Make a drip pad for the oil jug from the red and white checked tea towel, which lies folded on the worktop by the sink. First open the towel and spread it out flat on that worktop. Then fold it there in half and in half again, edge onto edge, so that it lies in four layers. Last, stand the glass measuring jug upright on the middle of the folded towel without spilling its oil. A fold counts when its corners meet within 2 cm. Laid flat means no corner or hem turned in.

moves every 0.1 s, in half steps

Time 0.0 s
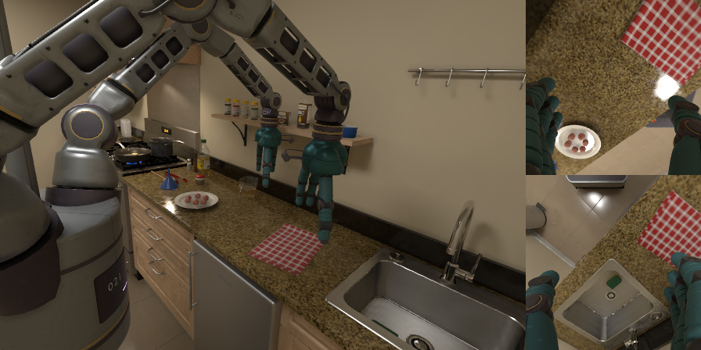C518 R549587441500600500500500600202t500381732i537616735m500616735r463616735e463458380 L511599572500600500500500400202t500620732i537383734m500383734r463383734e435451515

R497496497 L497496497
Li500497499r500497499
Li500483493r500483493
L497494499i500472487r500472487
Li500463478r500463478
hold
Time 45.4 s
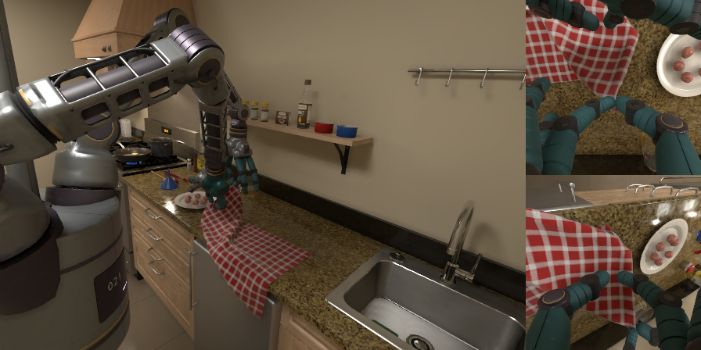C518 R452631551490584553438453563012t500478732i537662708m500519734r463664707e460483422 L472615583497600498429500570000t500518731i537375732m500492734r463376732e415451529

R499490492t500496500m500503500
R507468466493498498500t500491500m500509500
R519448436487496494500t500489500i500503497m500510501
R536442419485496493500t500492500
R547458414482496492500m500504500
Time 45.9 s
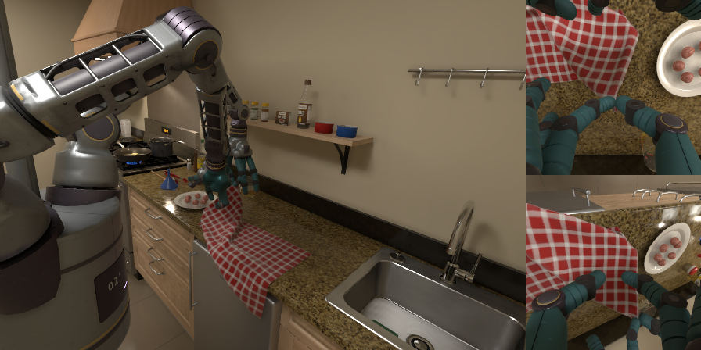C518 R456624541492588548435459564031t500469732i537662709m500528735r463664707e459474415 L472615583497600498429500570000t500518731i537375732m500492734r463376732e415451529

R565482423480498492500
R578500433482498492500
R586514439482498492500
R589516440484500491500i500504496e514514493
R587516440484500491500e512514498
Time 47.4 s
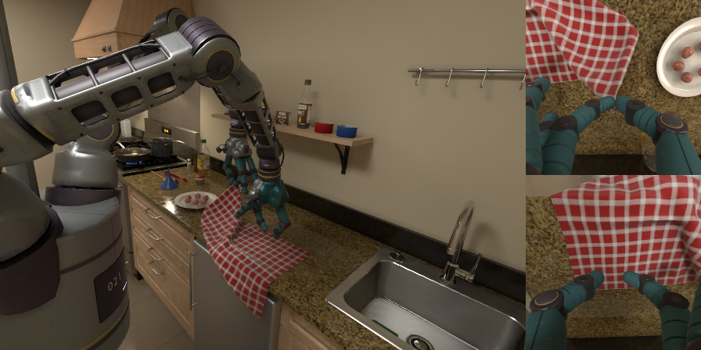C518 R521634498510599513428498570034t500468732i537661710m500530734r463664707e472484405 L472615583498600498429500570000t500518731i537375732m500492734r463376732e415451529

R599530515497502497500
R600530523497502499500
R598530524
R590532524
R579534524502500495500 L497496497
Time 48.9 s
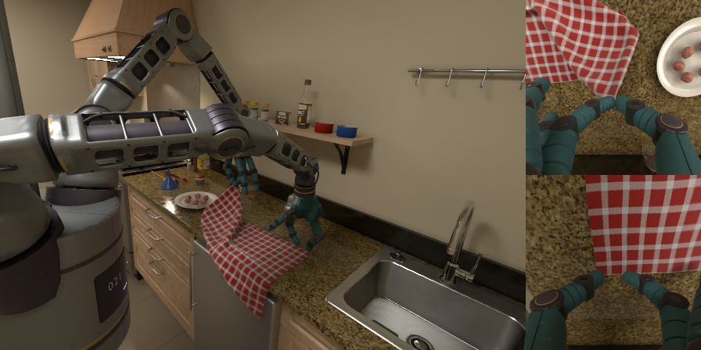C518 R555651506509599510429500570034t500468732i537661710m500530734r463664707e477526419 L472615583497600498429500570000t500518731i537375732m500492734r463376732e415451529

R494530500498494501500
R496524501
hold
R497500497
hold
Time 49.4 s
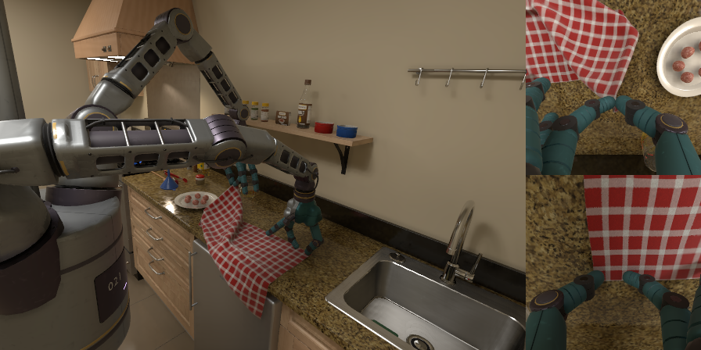C518 R555656507509599509427500568034t500468732i537661710m500530734r463664707e476532421 L472615583497600498429500570000t500518731i537375732m500492734r463376732e415451529

hold
Rt500499500
R497500497
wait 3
Rm500499500
hold
hold
Rt500504500i500503497m500495500
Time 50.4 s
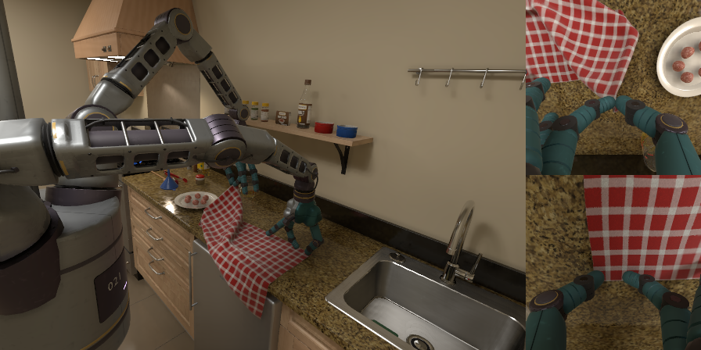C518 R555657507509599509427501568033t500468732i537661710m500530734r463664707e476532421 L472615583497600498429500570000t500518731i537375732m500492734r463376732e415451529

hold
R495500498
Rt500504500m500495500
Rt500504500m500495500
Rt500504500
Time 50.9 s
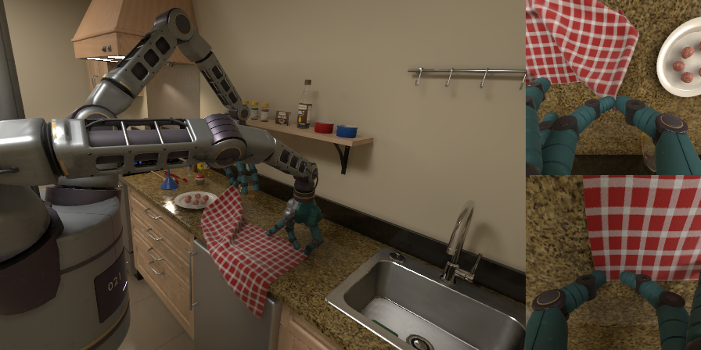C518 R555657507509599509427501568022t500472732i537660711m500523734r463664707e476532421 L472615583497600498429500570000t500518731i537375732m500492734r463376732e415451529

Rt500504500m500495500
R495502498t500504500m500495500
Rt500504500m500495500
R495500498t500504500m500495500
Rt500504500m500495500
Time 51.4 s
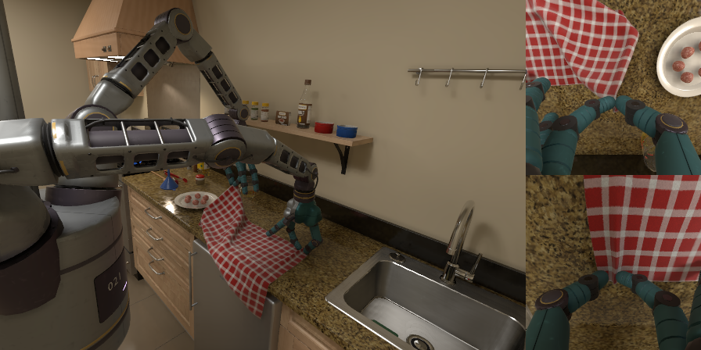C518 R555656507509599509427501568012t500477732i537660711m500516735r463664707e476532421 L472615583497600498429500570000t500518731i537375732m500492734r463376732e415451529

Rt500504500m500495500
Rt500504500m500495500
R495502498t500504500m500495500
Rt500504500m500495500
R495500498t500504500m500495500
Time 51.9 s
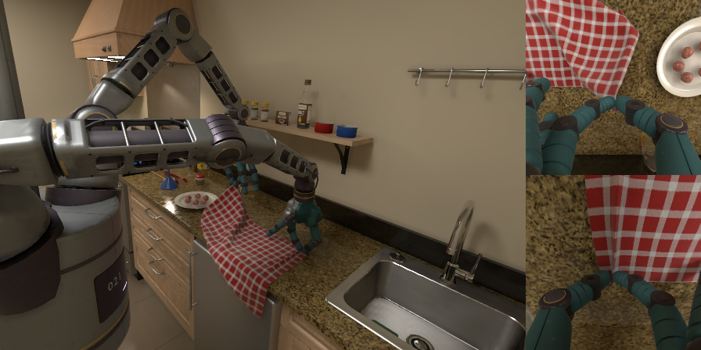C518 R555656507509599509427501568001t500481732i537660711m500510735r463664707e476532421 L472615583497600498429500570000t500518731i537375732m500492734r463376732e415451529

Rt500505500m500495500
hold
Rt500505498i500504497m500492497r500498502
Rt500510496i500499501m500485493r500493506
R495502498t500513495i500493506m500480491r500490508
Rt500513495i500489509r500490508
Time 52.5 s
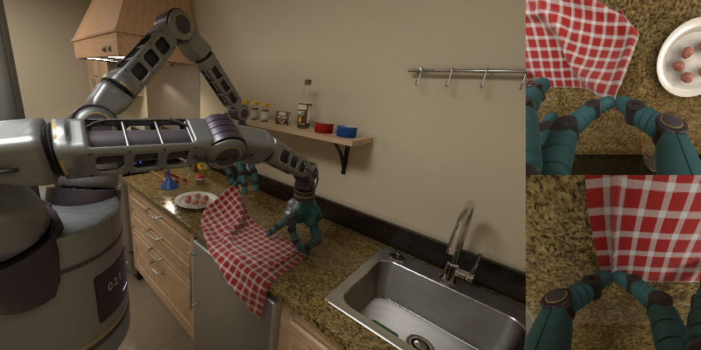C518 R555656507509599509427501568000t500481733i537657713m500509736r463656713e476532421 L472615583497600498429500570000t500518731i537375732m500492734r463376732e415451529

Ri500488509r500490508
Ri500490508r500490507
Ri500491506r500489507
Ri500491506r500489507
Ri500492505r500489507
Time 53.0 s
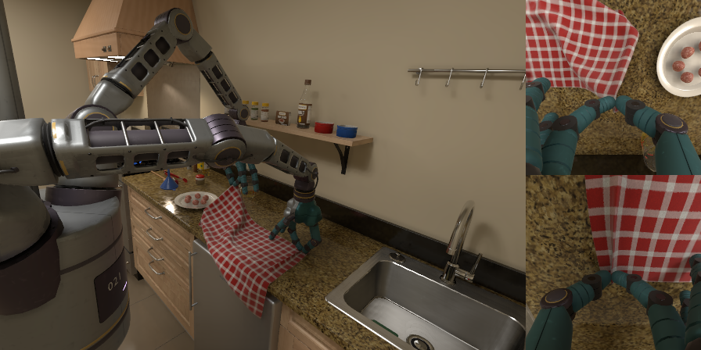C518 R555656507509599509427501568000t500481732i537641724m500509736r463641724e476532421 L472615583497600498429500570000t500518731i537375732m500492734r463376732e415451529

R494494496i500493504r500489506 L497492497
R491464486r500491505 L492478495503500497500
R487428475502502499500i500496502r500493503 L486462490506500493500
R486398467504502499500i500496502r500494503 L480450486508500493500
R482394464504502500500i500496502r500495502 L479446482506500493500
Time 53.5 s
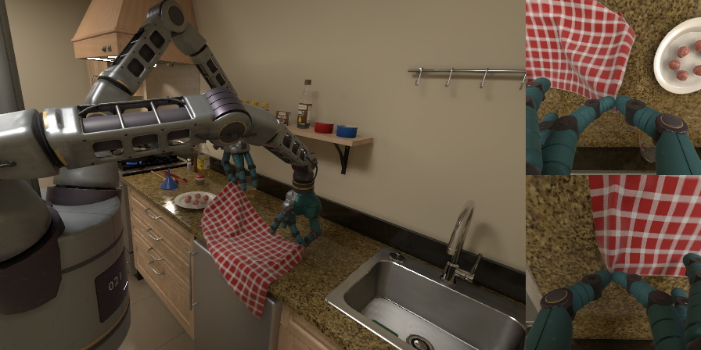C518 R553643503511599510428501569000t500482732i537634729m500508736r463628731e478516414 L470608582501600502429500570000t500518731i537375732m500492734r463376732e410445525

R485400465504502500500i500496502r500495502 L479450484506500493500
R488404466503502501500i500496502 L479454484504500494500
R488406462503500501500 L474454482503500497500
R487406458503500501500i500497501 L471452479503500497500
R487406454502500499500 L469452475503500497500
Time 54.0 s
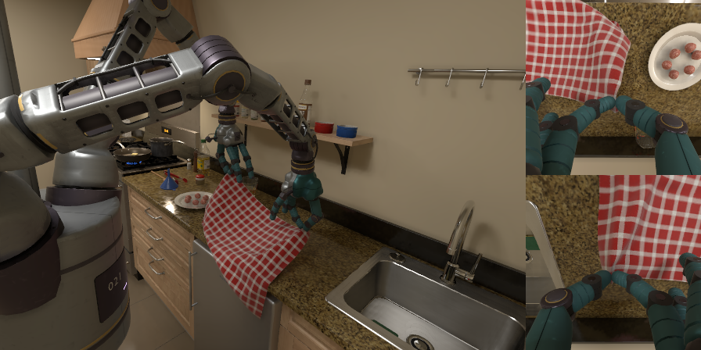C518 R550621494513598514429500570000t500482732i537628731m500508736r463624732e477491401 L464597578506600506429500570000t500518731i537375732m500492734r463376732e399436517

R487404454502500499500i500498501 L467452474503500497500
R488406455502500499500i500497501 L468452476501500497500
R488406455502500499500 L468452476501500497500
R488408455502500499500 L469454475501500497500
R488408455502500499500i500499500 L469454475503500497500
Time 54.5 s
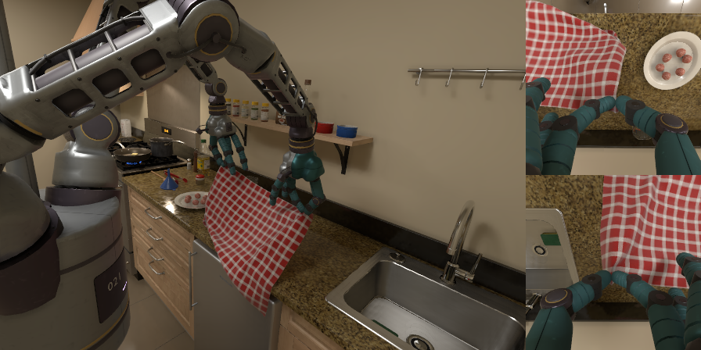C518 R547598483517597517429500570000t500482732i537625732m500508736r463624732e471471386 L457586572510599509429500571000t500518731i537375732m500492734r463376732e386428507

R488408455502500499500 L469452473503500497500
R487406454502500499500 L469452473504500499500
R483408453502500499500 L469452473502500499500
R479410454502500499500 L468452471501500497500
R472414453502500499500 L462442467501500497500
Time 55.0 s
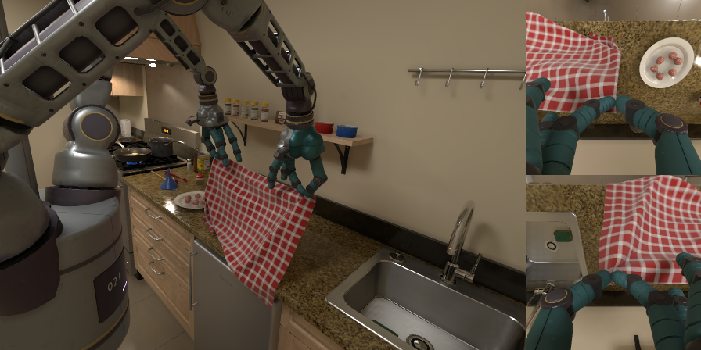C518 R543576472520596520429500570000t500482732i537624732m500508736r463624732e463456372 L449575566513598513429500571000t500518731i537375732m500492734r463376732e373423496

R466416453504500499500 L455430459
R458420449503500497500 L450422452502500499500
R454422449503500497500 L450422450
R454422449503500497500 L450424450500500500500e434496431
R454422451504500499500 L452426451500500500500e438500429
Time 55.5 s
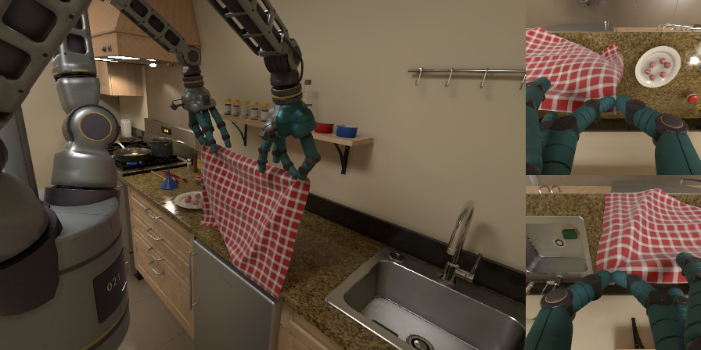C518 R532557460524594525429500570000t500482732i537624732m500508736r463624732e449441356 L438557554515598515429500571000t500518731i537375732m500492734r463376732e352420477

R454424451504500499500 L452426451500500500500
R454422449504500499500 L452424451
R452422450504500499500 L450424450498500501500
R452422451504500499500 L452426451500500500500
R457430454504500499500 L456432455
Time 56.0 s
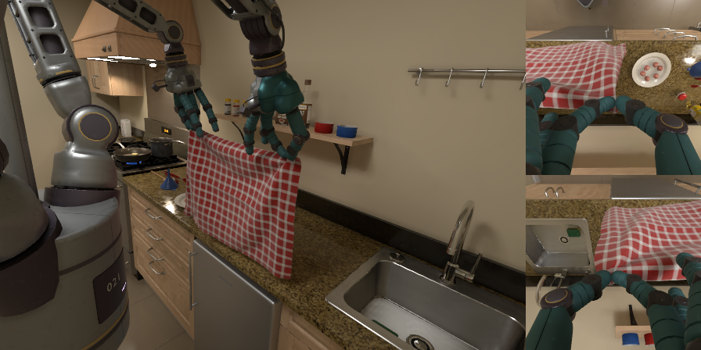C518 R521539448528592529429500570000t500482732i537624732m500508736r463624732e431431341 L426539542517597518430499571000t500518731i537375732m500492734r463376732e333423458

R461436459502500499500 L460438459498498501500
R468448465502500499500 L467446467498498501500e468514459
R475456473 L474456475498500501500e477510468
R484474485 L484474485
R493486494498500501500
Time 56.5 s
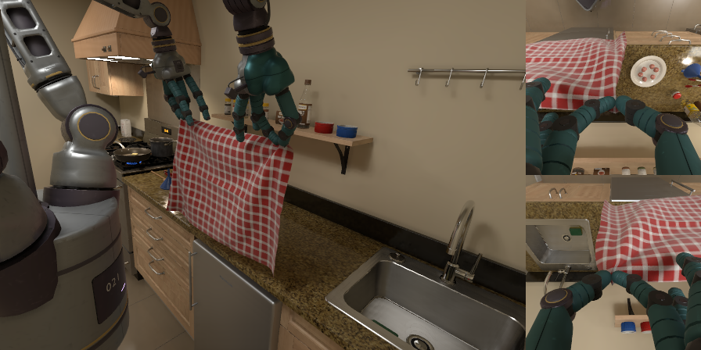C518 R514529442529591531429499570000t500482732i537624732m500509736r463624732e418426333 L419529536518597518429500571000t500518731i537375732m500492734r463376732e323428446

L499498498
Rt500511496m500483493
Rt500508497i500499500m500488495r500499500
Rt500507498i500501500m500490496r500501500
Ri500503499r500503499
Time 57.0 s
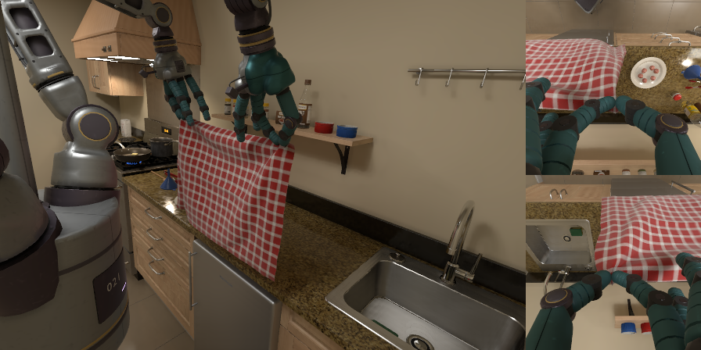C518 R515529442529591530429500570000t500482733i537625732m500509736r463625732e419426334 L420529536517597517429500571000t500518731i537375732m500492734r463376732e324427447

hold
Rt500507497i500502499m500489495r500502499
Ri500502499r500502499
hold
hold
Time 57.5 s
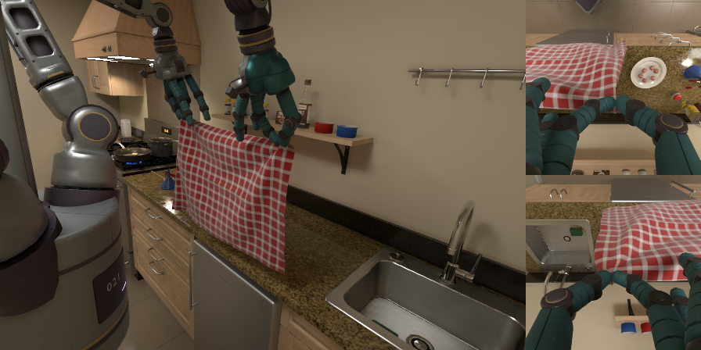C518 R515529442529591530429500570000t500482733i537627731m500509736r463628731e419426334 L420529536517597517429500571000t500518731i537375732m500492734r463376732e324427447

hold
hold
hold
hold
hold
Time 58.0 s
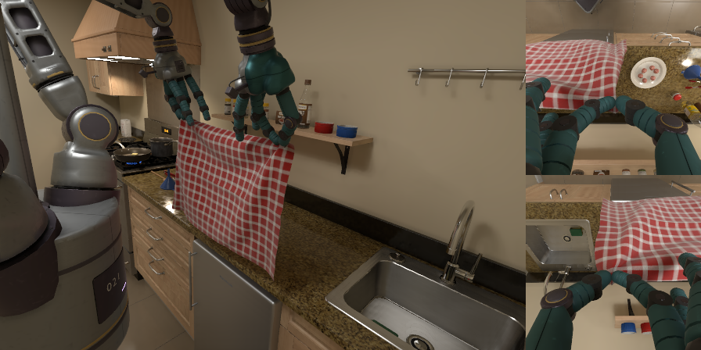C518 R515529442529591530429500570000t500482733i537628731m500509736r463628731e419426334 L420529536517597517429500571000t500518731i537375732m500492734r463376732e324427447

hold
hold
R500496494 L494496500
R502496493 L492496503
R504496492 L491496503
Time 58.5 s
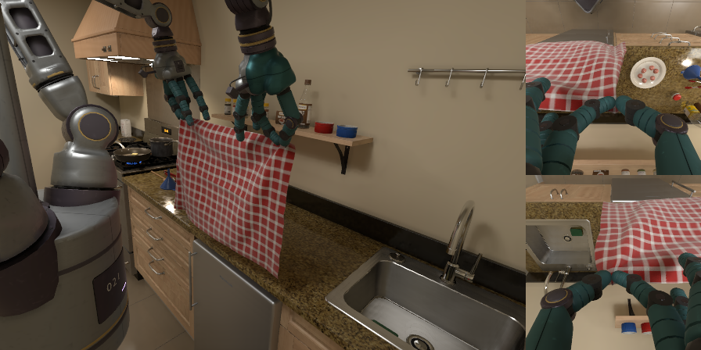C518 R515529442529591530429500570000t500482733i537628731m500509736r463628731e419426334 L419529537517597517429500571000t500518731i537375732m500492734r463376732e324427447

R502496493 L491496503
R501498491 L491496503
R501498491 L492496503
Rt500507498i500499500m500489496r500499500 L494496500
Rt500508497i500498501m500488495r500498501
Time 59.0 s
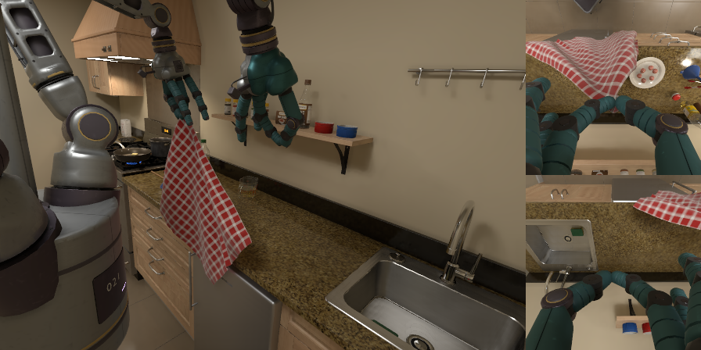C518 R516529440529591530429500570000t500483732i537627731m500507735r463627731e419426333 L418529538517597517429500571000t500518731i537375732m500492734r463376732e324427448

Rt500509497i500498501m500490494r500498501
Rt500507497i500501500m500492495r500501500
Rt500509497i500503499m500489494r500503499
Rt500510496i500501499m500485493r500501499
Rt500504498i500491504m500494497r500491504
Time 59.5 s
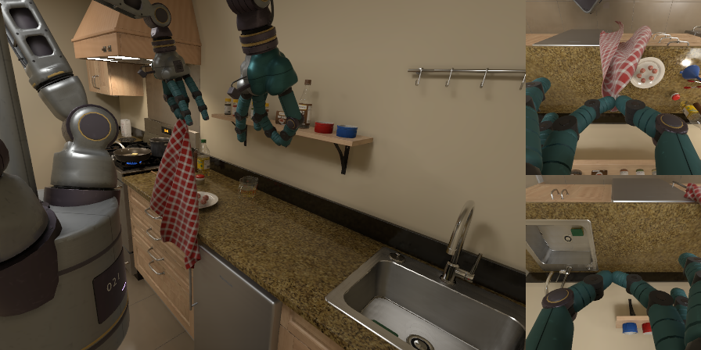C518 R516529441529591530429500570000t500485732i537627731m500508735r463627731e419426333 L418529538517597517429500571000t500518731i537375732m500492734r463376732e324427447

Rt500501499i500496501m500498498r500496501
Rt500500499i500507497r500507497
Ri500515492m500498498r500515492
Ri500516492r500516492
Ri500512493m500498499r500512493
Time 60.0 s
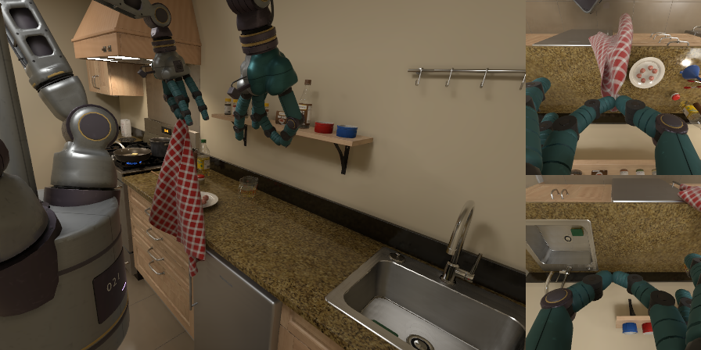C518 R516529441529591530429500570000t500484731i537638725m500509734r463638725e419426333 L418529538517597517429500571000t500518731i537375732m500492734r463376732e324427447

Ri500508496r500508496
Ri500505497r500505497
hold
Ri500501499m500497499
Rr500501499
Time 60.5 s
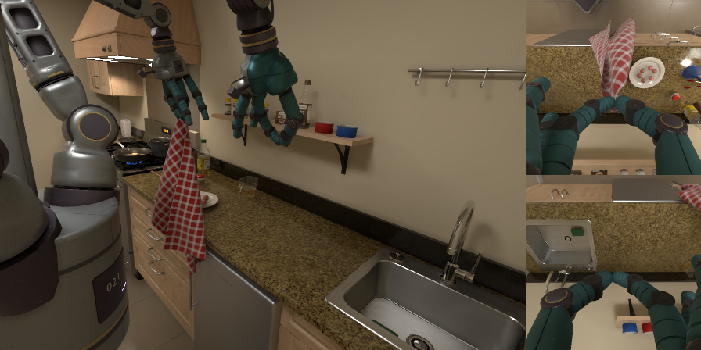C518 R516529441529591530429500570000t500484731i537644722m500509734r463644722e419426333 L418529538517597517429500571000t500518731i537375732m500492734r463376732e324427447

hold
hold
hold
hold
hold
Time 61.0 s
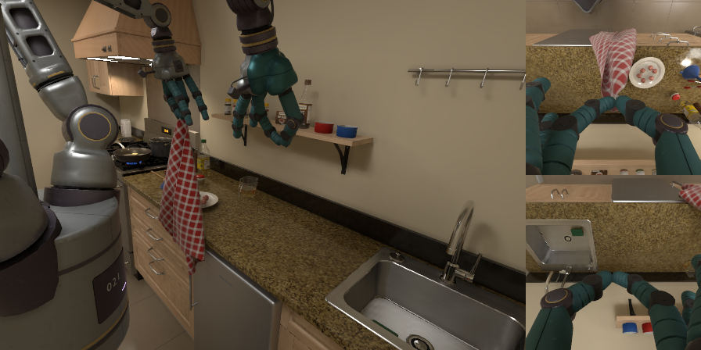C518 R516529441529591530429500570000t500484731i537645721m500509734r463645721e419426333 L418529538517597517429500571000t500518731i537375732m500492734r463376732e324427447

hold
hold
hold
hold
hold
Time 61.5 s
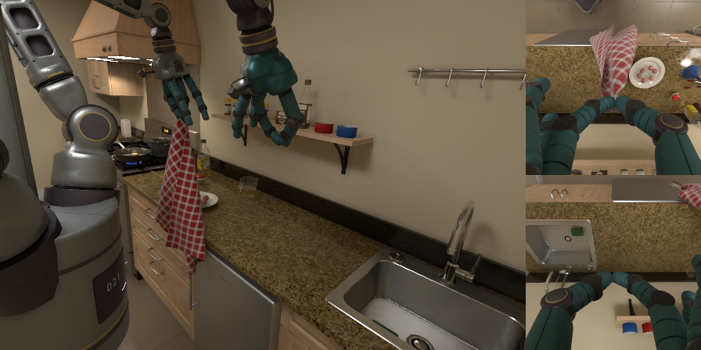C518 R516529441529591530429500570000t500484731i537645721m500509734r463645721e419426333 L418529538517597517429500571000t500518731i537375732m500492734r463376732e324427447

hold
hold
hold
Rt500502500
hold
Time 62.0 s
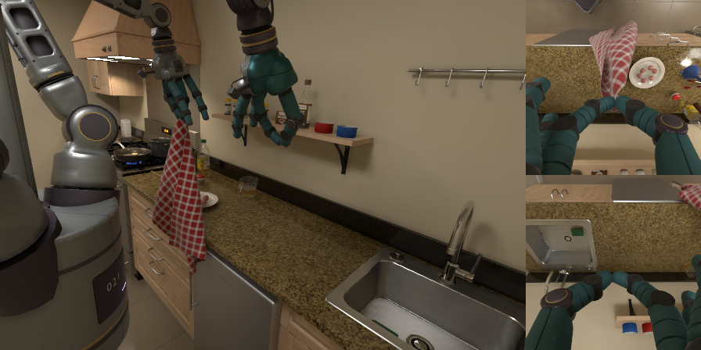C518 R516529441529591530429500570000t500484731i537645721m500509734r463645721e419426333 L418529538517597517429500571000t500518731i537375732m500492734r463376732e324427447

hold
hold
hold
hold
hold
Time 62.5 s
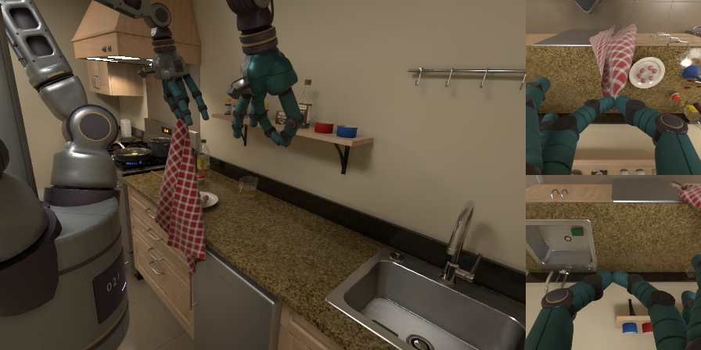C518 R516529441529591530429500570000t500484731i537645721m500509734r463645721e419426333 L418529538517597517429500571000t500518731i537375732m500492734r463376732e324427447

hold
hold
Rt500501499
hold
hold
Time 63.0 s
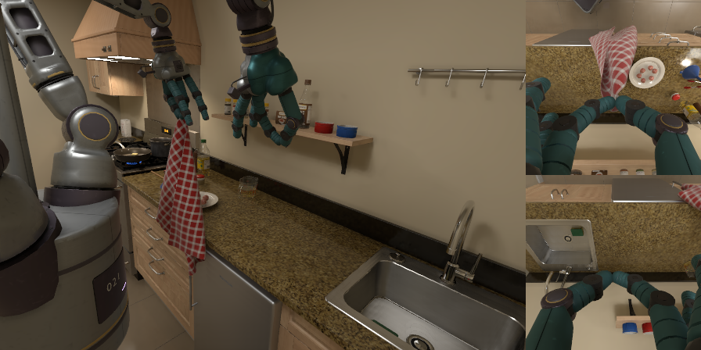C518 R516529441529591530429500570000t500484731i537645721m500509734r463645721e419426333 L418529538517597517429500571000t500518731i537375732m500492734r463376732e324427447

hold
hold
hold
hold
hold
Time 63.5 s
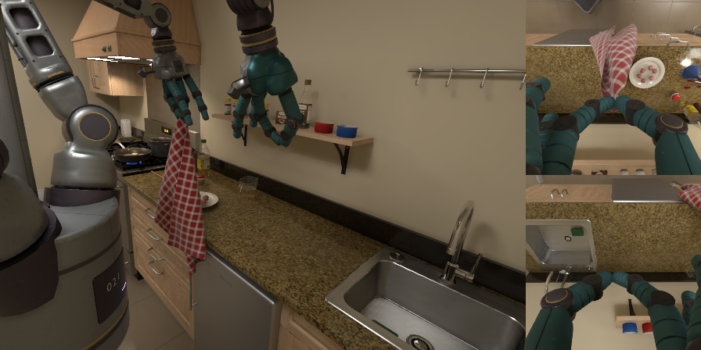C518 R516529441529591530429500570000t500484731i537645721m500509734r463645721e419426333 L418529538517597517429500571000t500518731i537375732m500492734r463376732e324427447

hold
hold
Rm500496499
hold
hold
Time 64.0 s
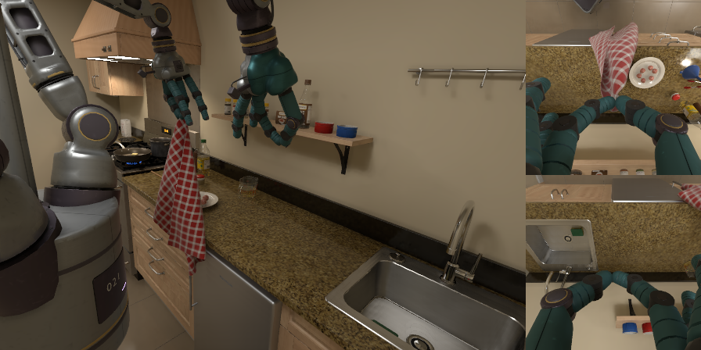C518 R516529441529591530429500570000t500484731i537645721m500509734r463645721e419426333 L418529538517597517429500571000t500518731i537375732m500492734r463376732e324427447

hold
hold
hold
hold
hold
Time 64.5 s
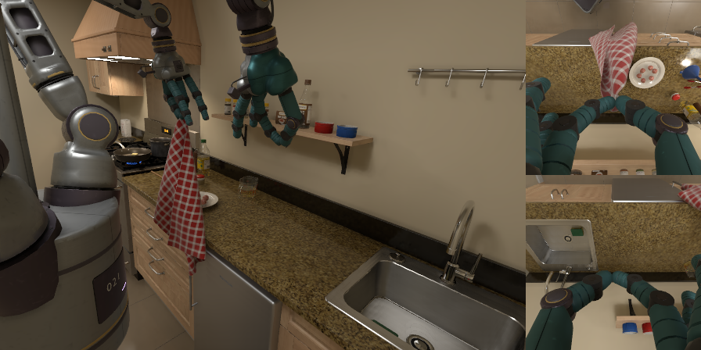C518 R516529441529591530429500570000t500484731i537645721m500509734r463645721e419426333 L418529538517597517429500571000t500518731i537375732m500492734r463376732e324427447

hold
hold
Rm500497499
hold
hold
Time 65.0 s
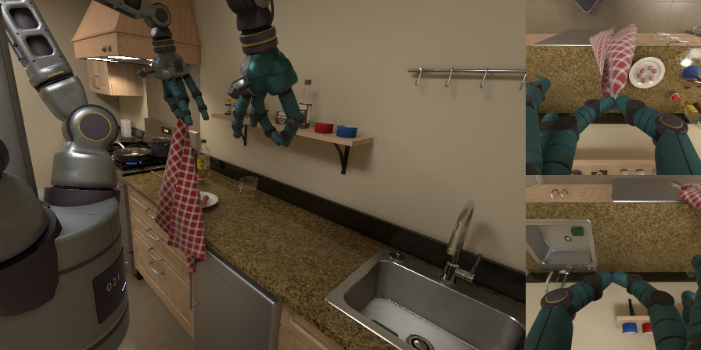C518 R516529441529591530429500570000t500484731i537645721m500509734r463645721e419426333 L418529538517597517429500571000t500518731i537375732m500492734r463376732e324427447

hold
hold
hold
hold
hold
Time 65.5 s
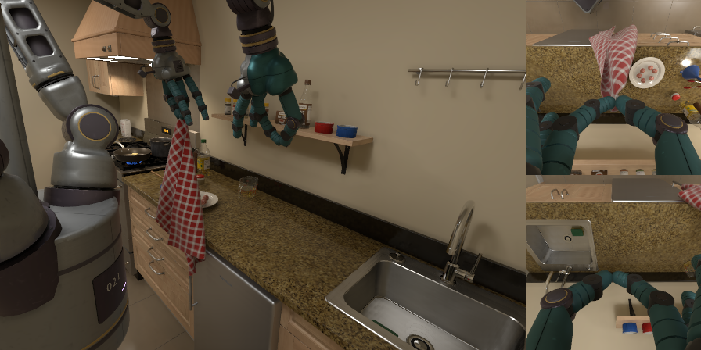C518 R516529441529591530429500570000t500484731i537645721m500509734r463645721e419426333 L418529538517597517429500571000t500518731i537375732m500492734r463376732e324427447

hold
hold
hold
hold
hold
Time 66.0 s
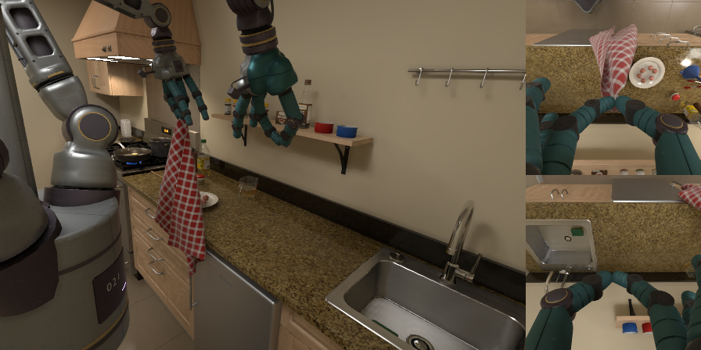C518 R516529441529591530429500570000t500484731i537645721m500509734r463645721e419426333 L418529538517597517429500571000t500518731i537375732m500492734r463376732e324427447

hold
hold
hold
hold
hold
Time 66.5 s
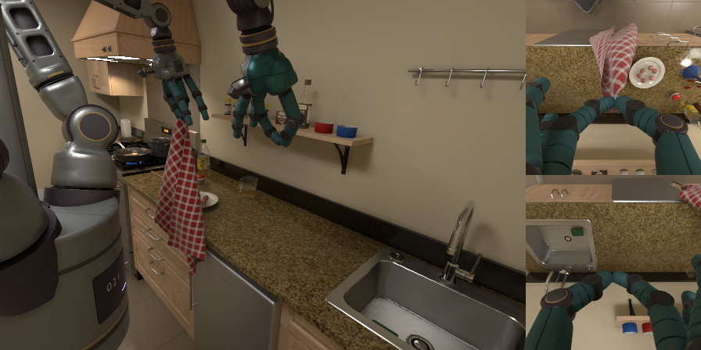C518 R516529441529591530429500570000t500484731i537645721m500509734r463645721e419426333 L418529538517597517429500571000t500518731i537375732m500492734r463376732e324427447

hold
hold
hold
hold
hold
hold
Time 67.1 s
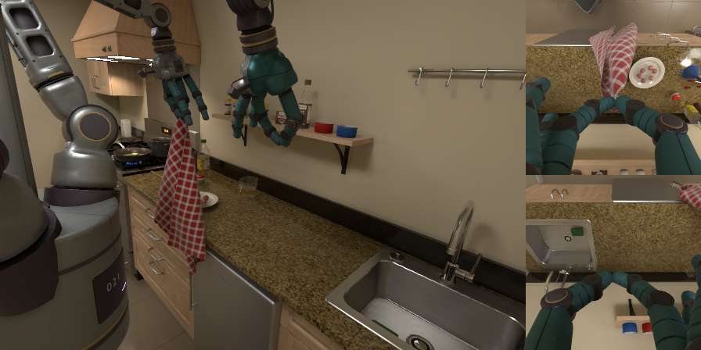C518 R516529441529591530429500570000t500484731i537645721m500509734r463645721e419426333 L418529538517597517429500571000t500518731i537375732m500492734r463376732e324427447

hold
hold
hold
hold
hold
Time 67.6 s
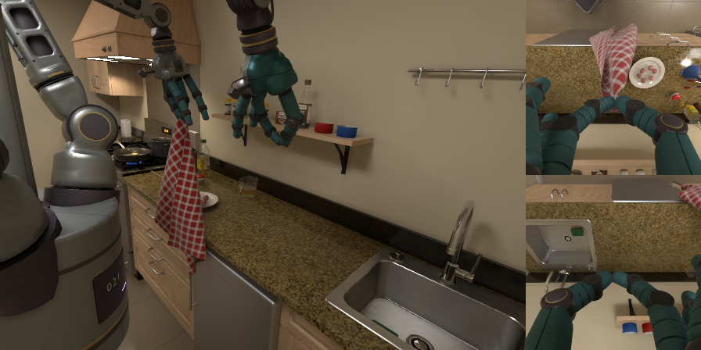C518 R516529441529591530429500570000t500484731i537645721m500509734r463645721e419426333 L418529538517597517429500571000t500518731i537375732m500492734r463376732e324427447

hold
hold
hold
hold
hold
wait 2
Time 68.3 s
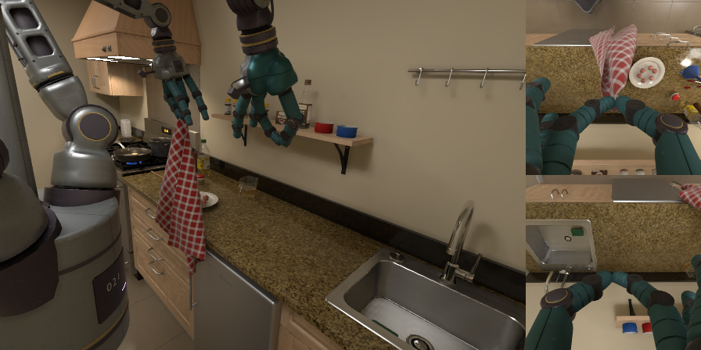C518 R516529441529591530429500570000t500484731i537645721m500509734r463645721e419426333 L418529538517597517429500571000t500518731i537375732m500492734r463376732e324427447

R500498496502500499500t500500499i500501499m500499499r500501500 L501458491501500497500
R502500495505500496500t500488501i500507495m500513501r500507496 L506422487503500497500
R504502492505500496500t500475501i500515489m500534501r500514490 L508396482505500496500e490506478
R503502490504500494500t500468501i500518487m500538501r500516487 L509400479503500497500e498502484
R505502492504500494500t500470500m500533500r500512490 L510402481503500497500
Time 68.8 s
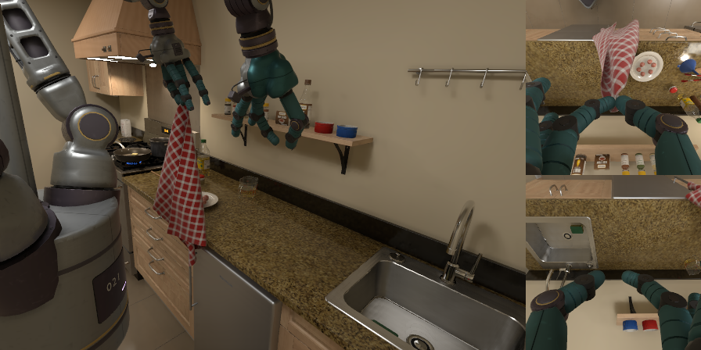C518 R517530440531589532429500570043t500464732i537658712m500535736r463657713e418426332 L420512535520596520429500571000t500518731i537375732m500492734r463376732e321429443

R504504494505500496500i500506495m500518499r500507494 L510404486503500497500
R502502495505500496500 L510402486503500497500
R502502495504500494500 L510402486503500497500e508496497
R500502496504500494500i500502498 L509402484503500497500e512494498
R500502496505500496500 L513404484503500497500e516492503
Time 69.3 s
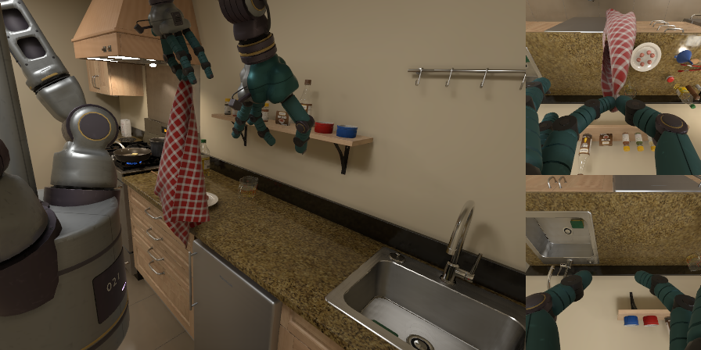C518 R519532439535587536429500570080t500445732i537662709m500553735r463665706e416426330 L423488532522595523429499570000t500518731i537375732m500492734r463376732e321429442

R501502497507500495500i500503497 L526408488502498495500e523488511
R501502502506500493500 L544418492e537482518
R496504508506500493500 L564438500500494496500
R492502514504500494500 L582458508500492496500
R489504517505500496500i500504496 L590472514500492494500
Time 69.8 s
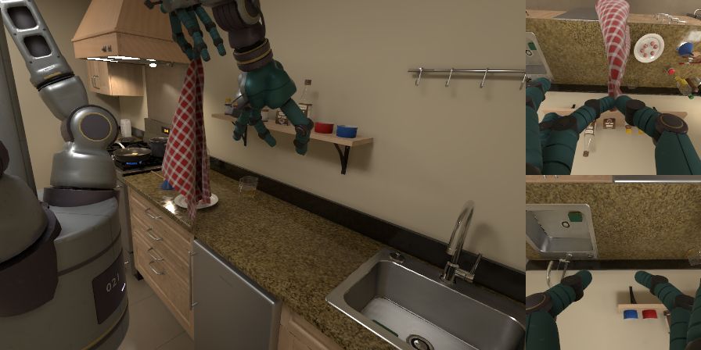C518 R519533441539583540429500570081t500444732i537661709m500553735r463664706e414426329 L436471532524594525426501567000t500518731i537375732m500492734r463376732e330425446

R488502519505500496500 L593478515502494493500
R485502518504500494500m500499500 L590480514502494493500e559478534
R485500516504500494500 L590480512502494493500
R487500516506500493500 L590480512501494491500
R487500516507500495500 L591480511503494490500
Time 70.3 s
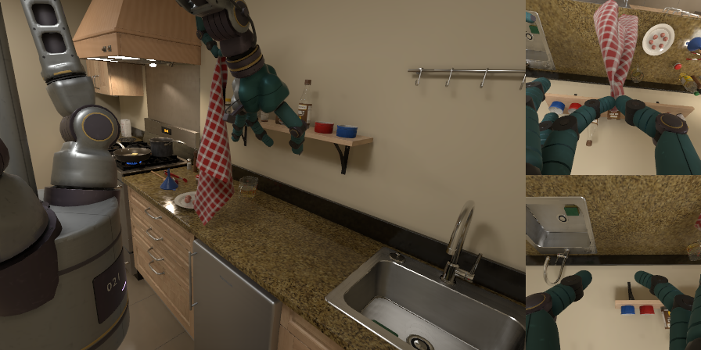C518 R517534446543580543429500571080t500444732i537661710m500553735r463664706e413425331 L459466536525593527422503562000t500518731i537375732m500492734r463376732e347419457

R487500517505500496500 L593482509503494490500
R485500518505500496500 L593482504501492491500e559492540
R481500524505498496500 L594484495500488489500
R478500527505498496500 L593488487500486487500
R476498532 L591492475499482485500
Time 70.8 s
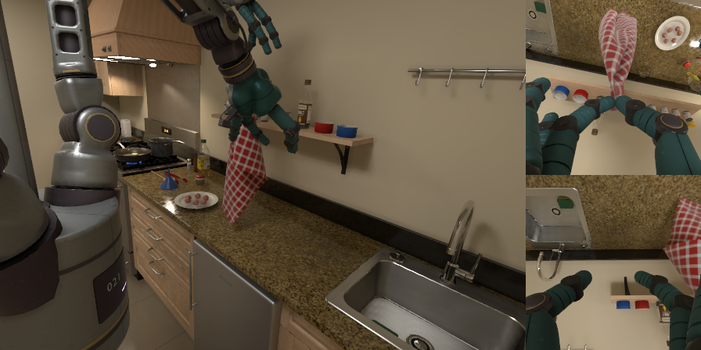C518 R514535453545576546429499570080t500444732i537661710m500553735r463664706e411424333 L483463537527592529416508554000t500518731i537375732m500492734r463376732e362417469

R473498536501500497500 L589494469498480484500
R473496538501500497500 L589494465496480482500
R473498538503500497500 L589496463496480482500
R475498535 L588496461496480484500
R473498536503500497500 L587498459496482484500
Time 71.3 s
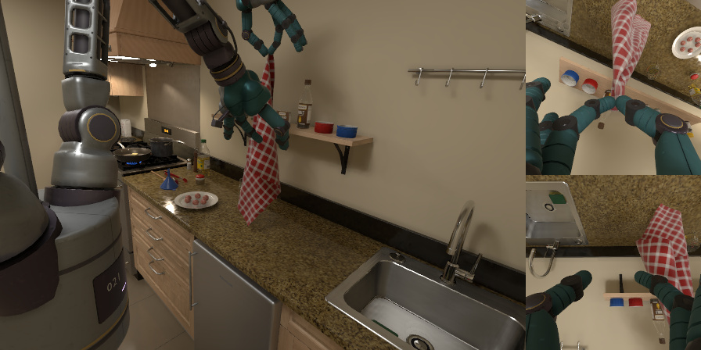C518 R508536463547574547429500571080t500444732i537661710m500553735r463664706e411422339 L506463530530590533408518535000t500518731i537375732m500492734r463376732e375419482

R476496532 L582496463494484485500
R475496531 L575498466495484487500
R479496525502498499500 L569496468495486487500
R479498525 L566498470498488488500e570538568
R482498520502500499500 L558496472498488490500e567536554
